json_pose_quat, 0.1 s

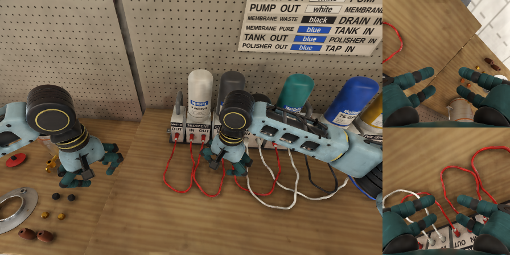R 429 -96 103, 1 0 -100, 55 84 1, 33, tips 19 -24 109, 19 24 110, -19 24 109, -19 -24 109. L 376 242 148, 0 0 -100, -56 83 0, 37, tips 19 27 111, 19 -26 110, -19 -26 110, -19 26 110. Base. Head 0 45. Camera 135 1 565, 71 0 -71, 0 -100 0
{"right": {"position": [0.429, -0.096, 0.103], "rotation": [0.007, 0.285, 0.959, 0.004], "gripper": 0.033, "thumb": [0.019, -0.024, 0.109], "index": [0.019, 0.024, 0.110], "middle": [-0.019, 0.024, 0.109], "ring": [-0.019, -0.024, 0.109]}, "left": {"position": [0.376, 0.242, 0.148], "rotation": [0.001, 0.295, -0.956, 0.002], "gripper": 0.037, "thumb": [0.019, 0.027, 0.111], "index": [0.019, -0.026, 0.110], "middle": [-0.019, -0.026, 0.110], "ring": [-0.019, 0.026, 0.110]}, "base": [0.000, 0.000, 0.000], "head": [-0.001, 0.785]}

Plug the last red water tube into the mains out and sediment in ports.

{"right": {"position": [0.401, -0.135, 0.103], "rotation": [0.002, 0.347, 0.938, 0.001], "gripper": 0.034, "thumb": [0.019, -0.025, 0.110], "index": [0.019, 0.025, 0.110], "middle": [-0.019, 0.026, 0.110], "ring": [-0.019, -0.025, 0.110]}, "left": {"position": [0.375, 0.241, 0.148], "rotation": [0.000, 0.295, -0.956, 0.000]}, "head": [0.000, 0.782]}
